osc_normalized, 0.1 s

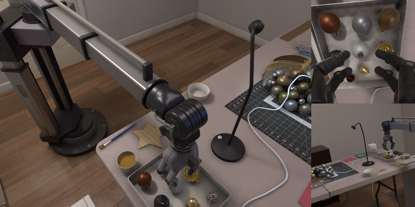R 801 -722 100, 0 0 -100, 74 67 0, 45, tips 18 -31 146, 18 31 147, -18 31 147, -18 -30 147. Camera 773 -1036 701, -8 70 -71, 99 11 -1

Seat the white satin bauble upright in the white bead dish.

[0.000, 0.000, 0.005, 0.000, 0.000, 0.000, 0.27, 0.000, 0.000, 0.000, 0.000, 0.000, 0.000, 0.000, 0.000, 0.000, 0.000, 0.000, 0.000]
